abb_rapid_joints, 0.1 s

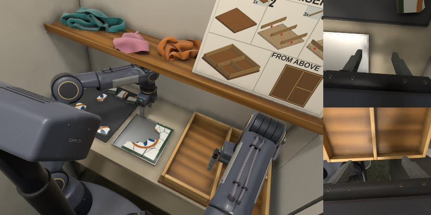R joints 1 -14 -2 86 -21 105 -9, 279 -362 173, 0 0 -100, 0 -100 0, 110. L joints -19 39 15 66 -26 88 123, 516 43 42, 0 0 -100, 100 -5 0, 66. Torso joints 305. Base. Camera -87 -225 717, 68 21 -70, 41 -91 12
T_ROB_R: MoveAbsJ [1.2,-13.7,-2.2,86.3,-21.2,105.1,-9.4], vmax, fine, tool0;
T_ROB_R: g_MoveTo 110.0;
T_ROB_L: MoveAbsJ [-19.0,39.1,15.3,65.6,-26.2,87.9,122.9], vmax, fine, tool0;
T_ROB_L: g_MoveTo 66.1;
Set_torso [305.1];
Set_base [0.0,0.0,0.0];

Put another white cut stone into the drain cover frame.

T_ROB_L: MoveAbsJ [-14.3,37.6,14.4,65.0,-26.8,88.1,118.6], vmax, fine, tool0;
